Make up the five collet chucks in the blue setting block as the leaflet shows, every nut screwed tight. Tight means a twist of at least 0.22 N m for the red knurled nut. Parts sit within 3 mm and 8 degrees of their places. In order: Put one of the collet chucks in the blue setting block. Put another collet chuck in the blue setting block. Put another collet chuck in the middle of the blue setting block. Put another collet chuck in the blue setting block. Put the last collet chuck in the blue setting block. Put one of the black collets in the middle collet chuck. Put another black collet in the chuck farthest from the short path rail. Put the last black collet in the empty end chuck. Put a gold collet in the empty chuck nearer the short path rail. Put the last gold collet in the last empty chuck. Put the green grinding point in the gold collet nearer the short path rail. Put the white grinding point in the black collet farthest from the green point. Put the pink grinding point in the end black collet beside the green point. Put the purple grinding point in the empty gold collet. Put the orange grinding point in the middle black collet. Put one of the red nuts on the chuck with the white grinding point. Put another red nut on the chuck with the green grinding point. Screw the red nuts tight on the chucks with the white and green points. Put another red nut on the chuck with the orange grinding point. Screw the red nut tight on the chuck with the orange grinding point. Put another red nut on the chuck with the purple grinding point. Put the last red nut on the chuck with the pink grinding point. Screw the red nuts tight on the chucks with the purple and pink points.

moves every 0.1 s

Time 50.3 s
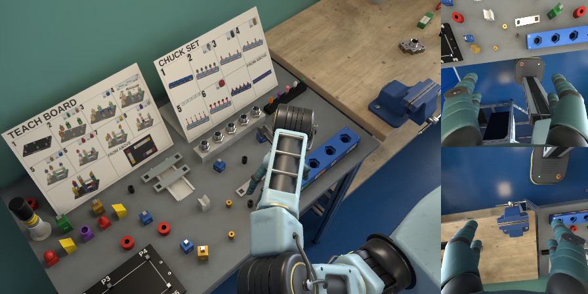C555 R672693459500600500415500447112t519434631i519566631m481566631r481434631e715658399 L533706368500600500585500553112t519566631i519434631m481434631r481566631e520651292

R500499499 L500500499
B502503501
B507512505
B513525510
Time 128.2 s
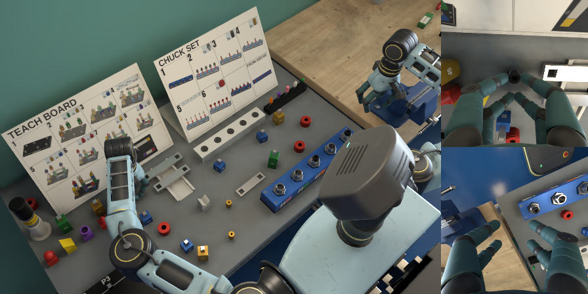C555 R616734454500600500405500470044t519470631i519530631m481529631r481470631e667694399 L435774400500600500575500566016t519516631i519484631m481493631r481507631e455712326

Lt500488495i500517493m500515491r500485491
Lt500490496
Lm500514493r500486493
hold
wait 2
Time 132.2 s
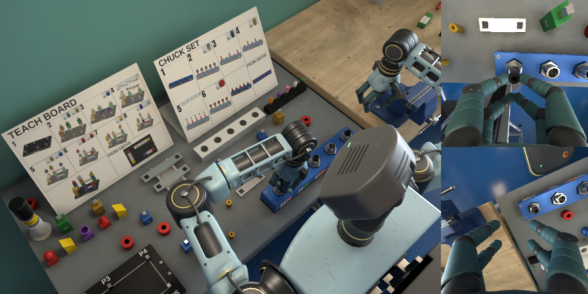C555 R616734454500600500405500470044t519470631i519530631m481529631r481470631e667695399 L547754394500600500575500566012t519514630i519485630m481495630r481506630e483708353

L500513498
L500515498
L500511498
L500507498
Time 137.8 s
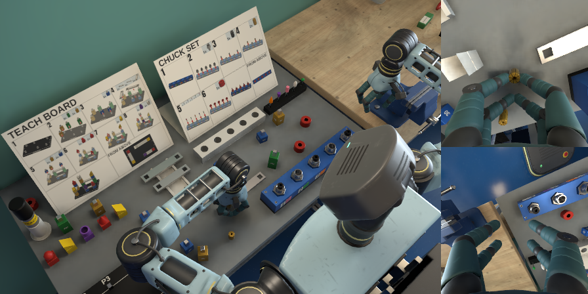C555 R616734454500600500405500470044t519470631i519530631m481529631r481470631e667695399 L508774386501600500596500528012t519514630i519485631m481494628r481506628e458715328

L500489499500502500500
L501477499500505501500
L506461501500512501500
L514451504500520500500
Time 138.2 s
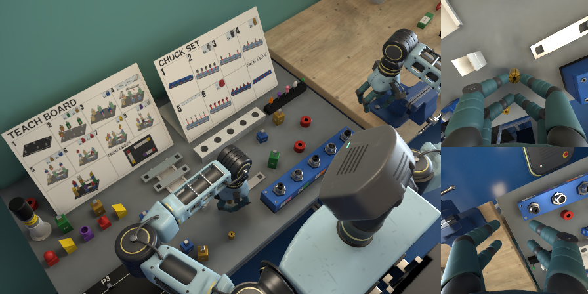C555 R616734454500600500405500470044t519470631i519530631m481529631r481470631e667695399 L509765387500600500598500519012t519514630i519485631m481494628r481506628e457712329

L527452511500528500500
L540460517500534500500
L552474522500538500500
L558485524500540500500
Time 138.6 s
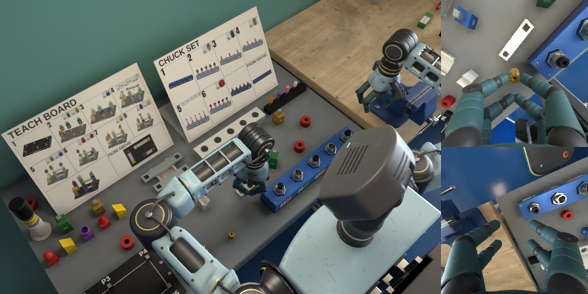C555 R616734454500600500405501470044t519470631i519530631m481529631r481470631e667694399 L523752393499600499597500478012t519514630i519485631m481494628r481506628e465705341

L561492525500540500500
L560495525501538500500
L559498524501534499500
L555501522501529499500
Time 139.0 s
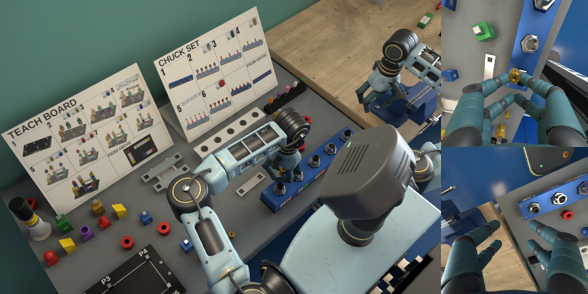C555 R616734454501600500405501470044t519470631i519530631m481529631r481470631e667694399 L545751402499600499578500437012t519514630i519485631m481494628r481506628e483702354

L542506517502521499500
L528509512502513499500
L514508506502506499500
hold
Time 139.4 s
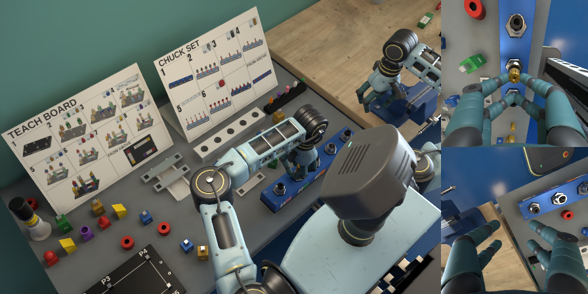C555 R616734454500600500405500470044t519470631i519530631m481529631r481470631e667695399 L555753406499600500567500425012t519514630i519485631m481494628r481506628e495702359

hold
hold
hold
L500501498
L499504497
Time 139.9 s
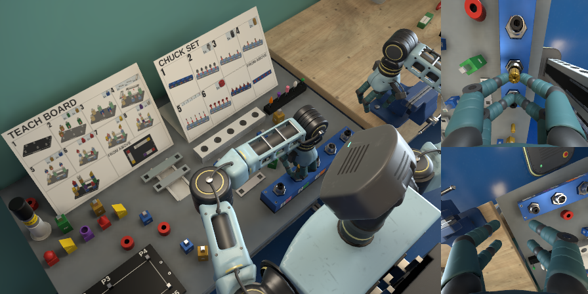C555 R616734454500600500405500470044t519470631i519530631m481529631r481470631e667695399 L555754407500600500567501425012t519514630i519485631m481494628r481506628e495702359

L499508497
L499511498
L500511499
L500510499
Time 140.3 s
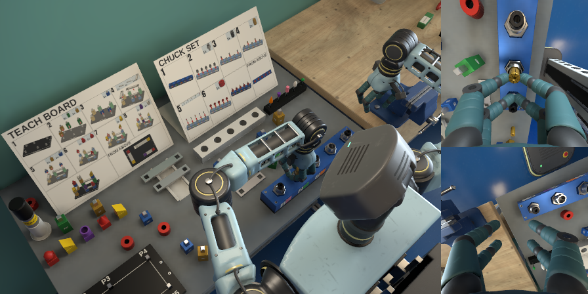C555 R616734454500600500405500470044t519470631i519530631m481529631r481470631e667695399 L555757406500600500567500425012t519514630i519485631m481494628r481506628e494704359

L500507499
L500504498
L500502498
hold
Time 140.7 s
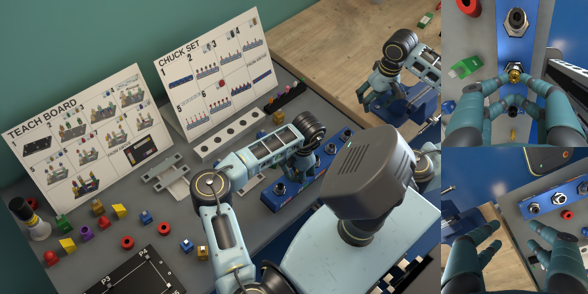C555 R616734454500600500405500470044t519470631i519530631m481529631r481470631e667695399 L555759406500600500567501425012t519514630i519485631m481494628r481506628e495705359

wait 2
Rt500503500i500496500m500497500r500503500 Lt500495498i500508497m500504498r500496498
Rt500507499i500491499m500491499r500509499 Lt500501500i500501500m500501500r500501500
Rt500503500i500496500m500497500r500504500 Lt500502500i500498500m500498500r500502500
Rt500499500i500501500m500501500r500499500 Lt500504500i500496500m500496500r500504500
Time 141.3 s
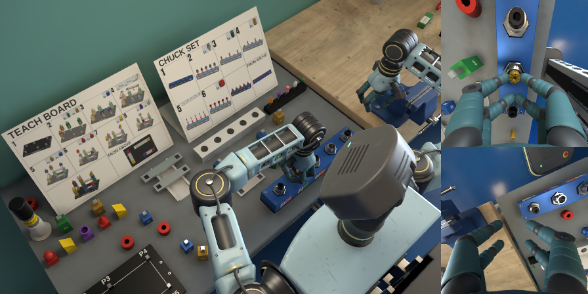C555 R616734454500600500405500470033t519475631i519525631m481524630r481475630e667695399 L555760406500600500567501425015t519516631i519484631m481493628r481508628e494705359

Lt500510500i500489500m500486501r500513501
Lt500515500i500483500m500481502r500519502
Lt500511500i500488500m500482502r500518502
Li500494500m500488502r500512502
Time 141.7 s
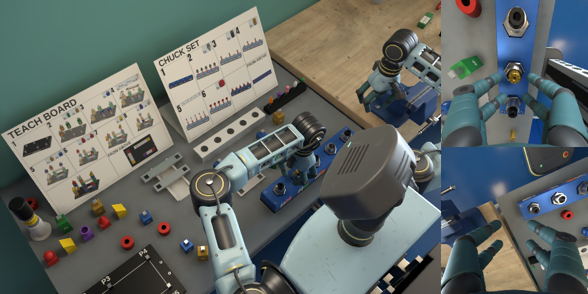C555 R616734454500600500405500470039t519472631i519528631m481527631r481472631e667695399 L555760406500600500567500425042t519529631i519471631m481477630r481523630e494705359

Lm500493501r500507501
hold
R498495497 L500494499
R494487494 L499485499
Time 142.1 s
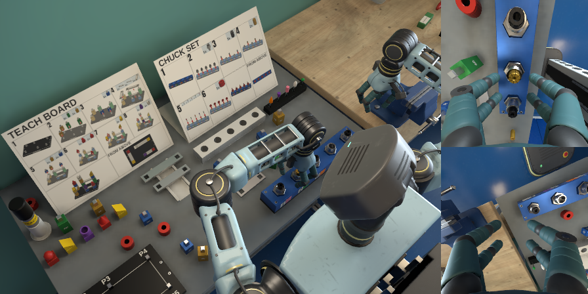C555 R616733454500600500405500470039t519472631i519528631m481528631r481472631e667695399 L555759406500600500567500425044t519530631i519470631m481471631r481529631e494705359

R483483486 L493475493500498500500e494493499
R469487475 L483467484500494500500e481492494
R457496465 L471468473499490500500
R450505459 L461475465499487500500
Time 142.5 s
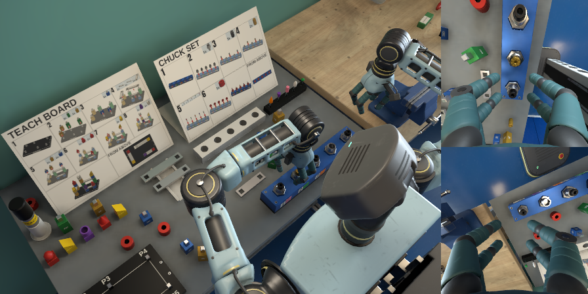C555 R607729447501600501405501470040t519472631i519528631m481528631r481472631e665695402 L550749402500600501571500430044t519530631i519470631m481471631r481530631e488702357

R447510457 L455484460499484500500
R447513457 L452489457499482500500
R448513457 L452491457499481500500e451490463
R448514457 L451491456499480500500e454486459
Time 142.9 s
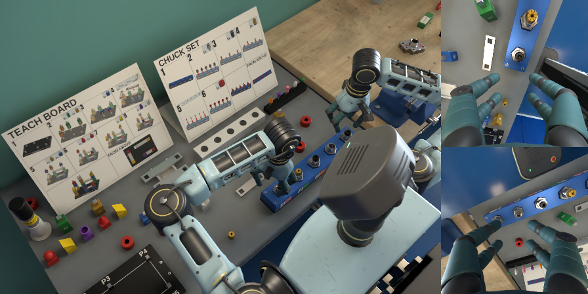C555 R588733433501600501405502470040t519472631i519528631m481528631r481472631e659695411 L533744388501600501584500445044t519530631i519470631m481471631r481530631e470701346

R448513457 L452491456498478501500
R447513457 L451491456498477501500
R447513457 L451492456498477500500
R447514457499501501500e438508536 L451492456498476500500
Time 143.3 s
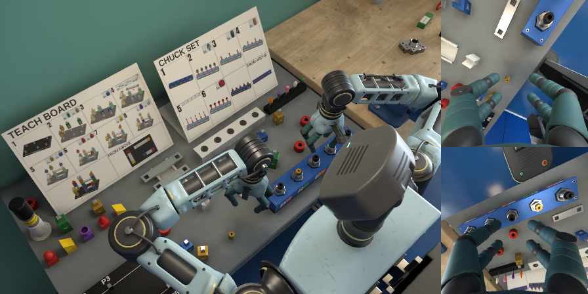C555 R569738418501600501405502470040t519472631i519528631m481528631r481472631e643698426 L516741374500600501595500470044t519530631i519470631m481471631r481530631e455698328

R447514457 L452492456498476500500
R447513456 L452492455498476501500
R447513456 L452492455499476501500
R447513456 L452491456499476500500
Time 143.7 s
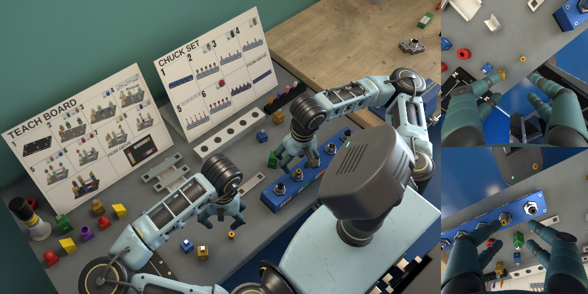C555 R550743404502600501404502471040t519472631i519528631m481528631r481472631e617701436 L499738359500600501600500499044t519530631i519470631m481471631r481530631e446697304

R448513457e426507502 L452491456499476500500
R448514457e427504494 L452492456498477500500
R448514457 L452492456498478501500
R448513457 L453491457499479501500
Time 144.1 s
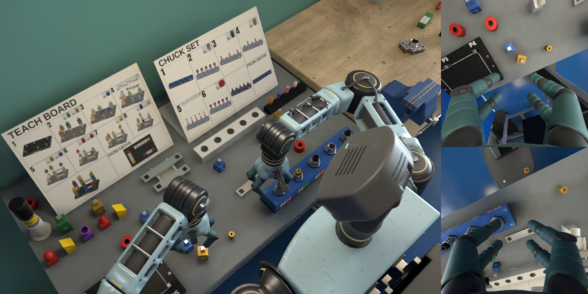C555 R531748389502600501404502471040t519472631i519528631m481528631r481472631e590704435 L481735344501600500596499527044t519530631i519470631m481471631r481530631e447697277

R449515458 L453491457499480501500
R450518459 L453491457499481500500
R456527464 L454492458499483500500
R464538471 L456495460499485501500
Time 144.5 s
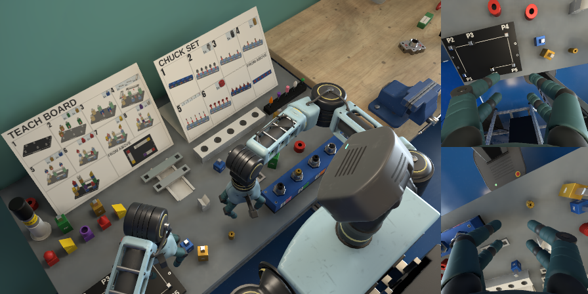C555 R513754375502600501404502471040t519472631i519528631m481528631r481472631e569706426 L464732329501600501587498549044t519530631i519470631m481471631r481530631e457696255

R476542480 L463499466499488501500
R487537489 L474505475499492501500
R496526496 L485507485499495501500
hold
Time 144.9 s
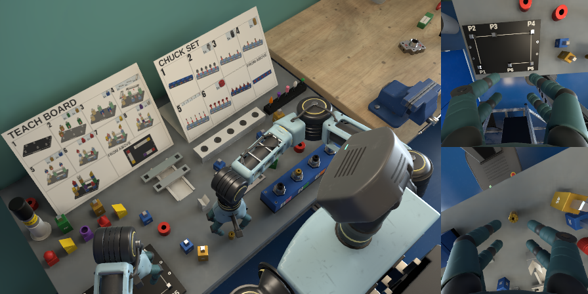C555 R506767370502600501404502471040t519472631i519528631m481528631r481472631e563712420 L452733319501600500581499558044t519530631i519470631m481471631r481530631e464695246

R501505500
R501501500
hold
hold
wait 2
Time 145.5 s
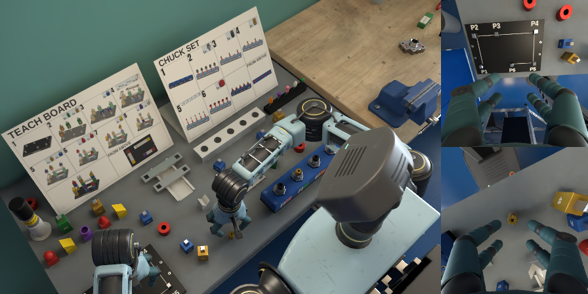C555 R506769370501600500404501471040t519472631i519528631m481528631r481472631e563713420 L452734319500600500581500559044t519530631i519470631m481471631r481530631e465695245

R502500501 L503499501
hold
hold
hold
R503504500500501501500t500505500i500496500m500496500r500504500
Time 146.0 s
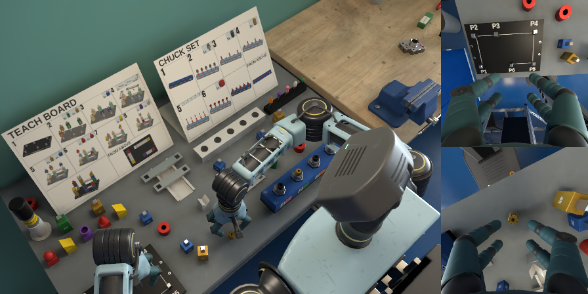C555 R506769370501600500404501471040t519472631i519528631m481528631r481472631e563713421 L452734319500600500581500559044t519530631i519470631m481471631r481530631e465695246

R504510500499501501500i500495500
R504514500t500505500m500496500r500504500
R502513500t500505500i500495500m500496500r500504500
R501509500t500505500i500496500m500496500r500504500
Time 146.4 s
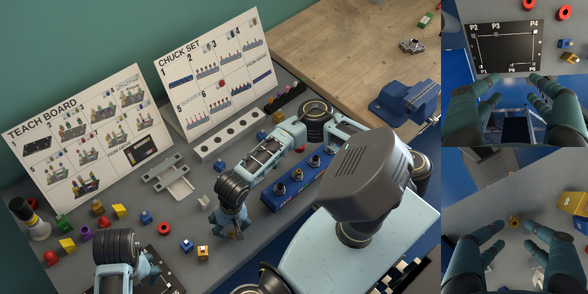C555 R507773370500600499404500472029t519478631i519523631m481524631r481476631e565715421 L452734319500600500581500559044t519530631i519470631m481471631r481530631e465695246

Rt500505500i500496500m500496500r500504500
Rt500505500i500496500m500496500r500504500
Rt500505500i500496500m500496500r500504500
Rt500505500i500496500m500496500r500504500
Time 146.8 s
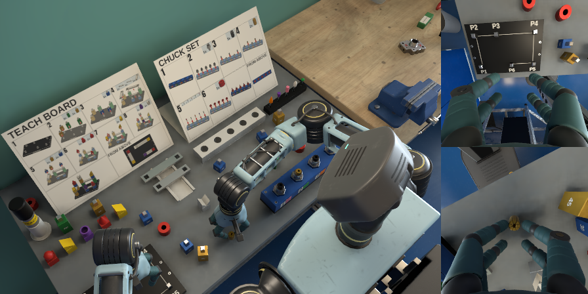C555 R507774370500600499404500472018t519484631i519519631m481519631r481480631e565716421 L452734319500600500581500559044t519530631i519470631m481471631r481530631e465695246

Rt500505500i500496500m500496500r500504500
Rt499500500i500501500m500496501r500504501
Rm500496501r500504501
Rm500496501r500504501
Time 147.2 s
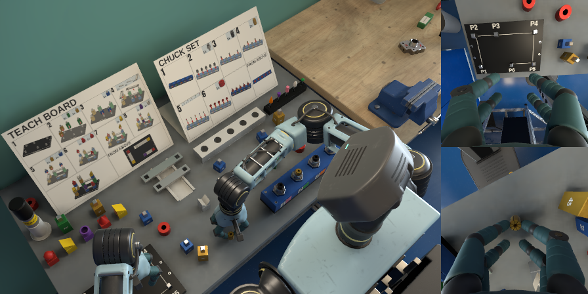C555 R507774370500600499404500472017t518485632i519518631m481515631r481485631e565716421 L452734319500600500581500559044t519530631i519470631m481471631r481530631e465695246

Rm500495500r500505500
Rm500494500r500506500
Rm500494500r500506500
Rm500494500r500506500
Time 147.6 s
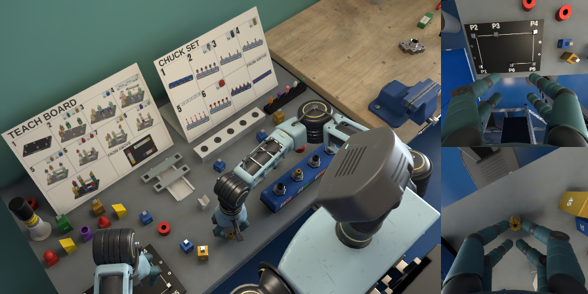C555 R507774370500600499404500472017t518485631i519519631m481509631r481491631e565716421 L452734319500600500581500559044t519530631i519470631m481471631r481530631e465695246

Rt500502499i500499500m500498499r500502499
Rt500506498i500492498m500493496r500507496
Rt500510496i500485495m500487493r500513493
Rt500511496i500483494m500484492r500516492
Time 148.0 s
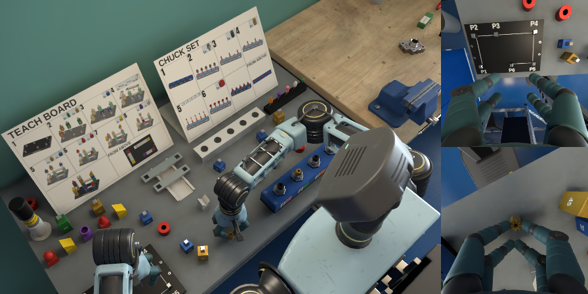C555 R507774370500600499404500472014t518487631i519517631m481506630r481494630e565716421 L452734319500600500581500559044t519530631i519470631m481471631r481530631e465695246

R502498500
R502490500r500514493
R502478501
R505463503e500482505
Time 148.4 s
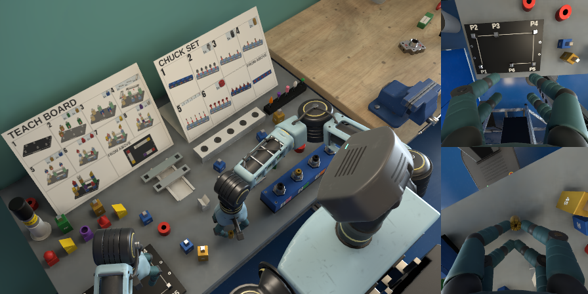C555 R507771370500600500404500472013t518488630i519517631m481505630r481494630e565715421 L452734319500600500581500559044t519530631i519470631m481471631r481530631e465695246

R509452506e504476509
R519449515
R529454523
R539469533
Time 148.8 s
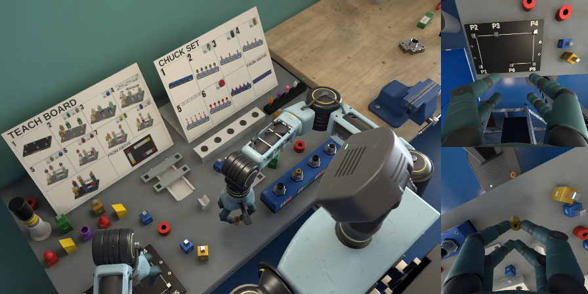C555 R512754375499600499404499472012t518488630i519517631m481505630r481494630e569707426 L452734319501600500581500559044t519530631i519470631m481471631r481530631e465695246

R545483539
R549494542501500499500
R550498543
R551499542
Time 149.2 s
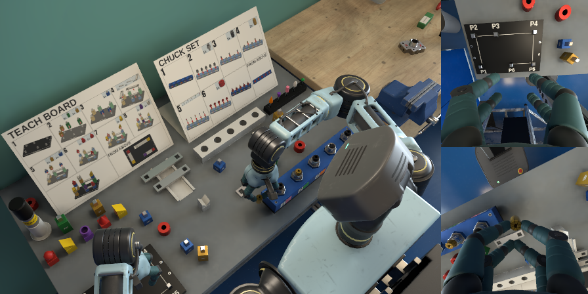C555 R528750389499600500404499472012t518488630i519517631m481505630r481494630e589705435 L452734319501600500581500559044t519530631i519470631m481471631r481530631e465695245

R551499543
R551500543e572493502
R551500543
R551500543
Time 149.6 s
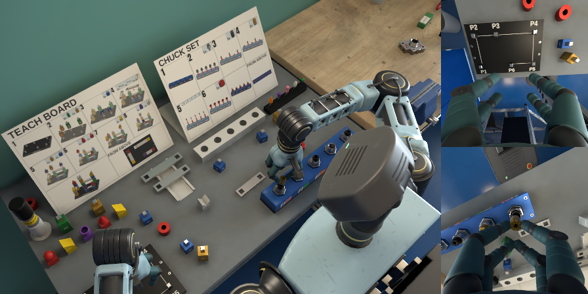C555 R546750404499600500404499472012t518488630i519517631m481505630r481494630e616704436 L452734319501600500581500559044t519530631i519470631m481471631r481530631e465695245

R551500543
R551500543
R550499543
R551499543
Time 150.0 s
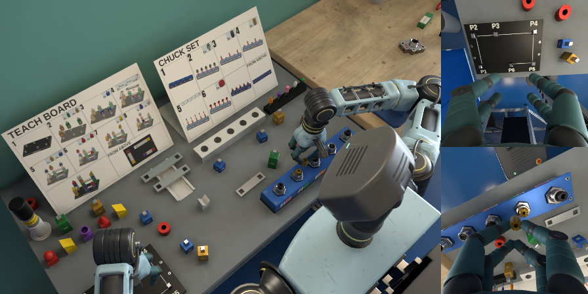C555 R564750419499600499404499472012t518488630i519517631m481505630r481494630e640701427 L452734319500600500581500559044t519530631i519470631m481471631r481530631e465695245

R550499543
R549501541
R545504537
R535508529501500499500
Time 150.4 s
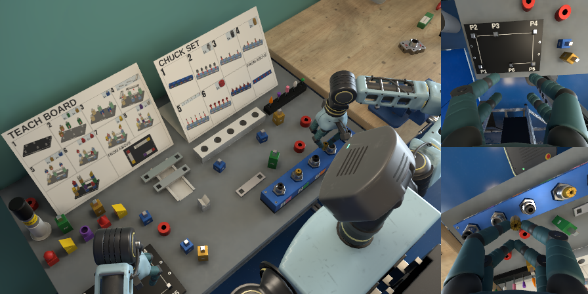C555 R580750433499600499404499472012t518488630i519517631m481505630r481494630e655697415 L452734319500600500581500559044t519530631i519470631m481471631r481530631e465695246

R523511519
R512509510
hold
hold
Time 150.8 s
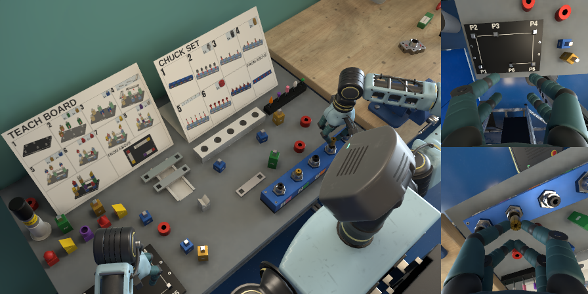C555 R586753439499600500404499471012t518488630i519517631m481505630r481494630e658696412 L452734319500600500581500559044t519530631i519470631m481471631r481530631e465695246

hold
hold
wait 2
R500500498
hold
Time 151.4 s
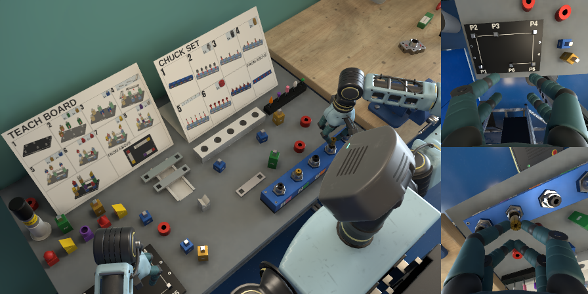C555 R586754439500600500404500472012t518488630i519517631m481505630r481494630e658696412 L452734319500600500581500559044t519530631i519470631m481471631r481530631e465695246

hold
hold
R502501499
R503503499
R503508499
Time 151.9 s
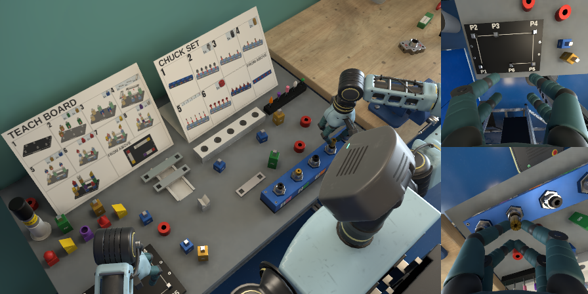C555 R587754438500600500404500472012t518488630i519517631m481505630r481494630e659696412 L452734319500600500581500559044t519530631i519470631m481471631r481530631e465695246

R502511499
R501512499
R501510500
R501507499
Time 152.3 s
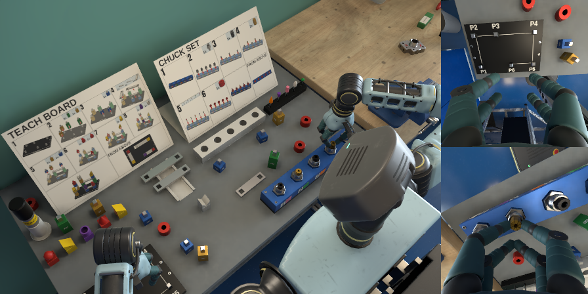C555 R587759438500600500404500472012t518488630i519517631m481505630r481494630e659696412 L452734319500600500581500559044t519530631i519470631m481471631r481530631e465695246

R501504499
R501502499
hold
hold
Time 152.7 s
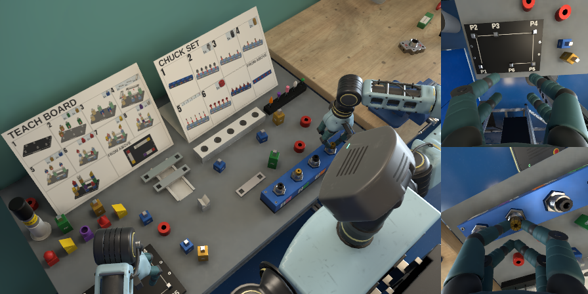C555 R587759438500600500404500472012t518488630i519517631m481505630r481494630e659696412 L452734319500600500581500559044t519530631i519470631m481471631r481530631e465695246

hold
Rt500505499i500492497m500493497r500507497
Rt500501500i500501500m500499500r500499500
Rt500498500i500502500m500502500r500498500
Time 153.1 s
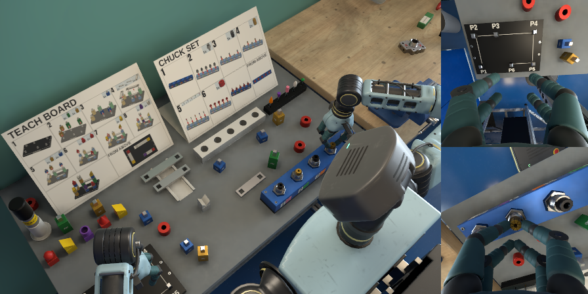C555 R587759438500600500404500472015t518487631i519518631m481506631r481493631e659696412 L452734319500600500581500559044t519530631i519470631m481471631r481530631e465695246

Rt500496500i500504500m500504500r500496500
Rt500489500i500510500m500516500r500486500
Rt500488500i500511500m500516500r500485500
Rt500493500i500505500
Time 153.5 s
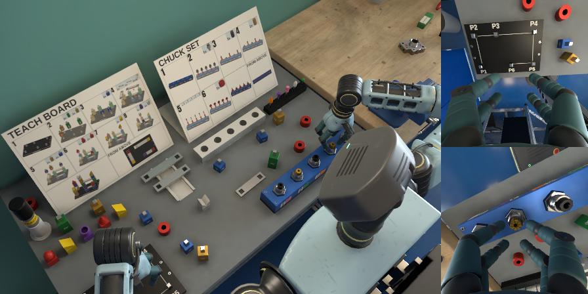C555 R587759438500600500404500472034t518476631i519527631m481519631r481481631e659696412 L452734319500600500581500559044t519530631i519470631m481471631r481530631e465695246

Ri500499500m500507500r500493500
hold
Ri500497500
R501494499
